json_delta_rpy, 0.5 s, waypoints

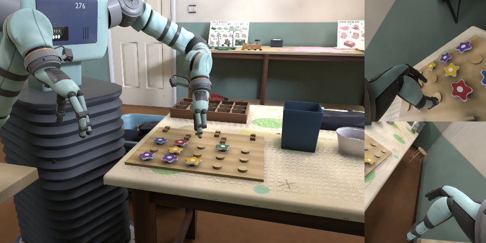R 420 -197 170, 0 0 -100, 100 0 0, 81, tips 13 -10 103, 18 89 104, 3 89 105. L 465 160 65, -1 -1 -100, -73 68 0, 28, tips 13 -11 104, 13 -67 106, 6 -36 62. Base. Camera 936 -476 364, -61 73 -32, 77 64 0

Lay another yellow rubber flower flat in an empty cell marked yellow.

{"right": {"position": {"x": -0.1, "y": -0.4, "z": -0.1}, "rotation": {"roll": 0.1, "pitch": -0.1, "yaw": 0.0}}, "left": {"position": {"x": 47.0, "y": -83.7, "z": -8.7}, "rotation": {"roll": 0.0, "pitch": -0.4, "yaw": -6.6}, "thumb": {"thumb_x": 0.2, "thumb_y": 0.2, "thumb_z": 0.0}, "index": {"index_x": -0.1, "index_y": -0.4, "index_z": 0.0}, "middle": {"middle_x": 0.0, "middle_y": 0.0, "middle_z": 0.1}}, "base": {"forward": 0.1, "left": 0.1, "turn_left": 0.0}}
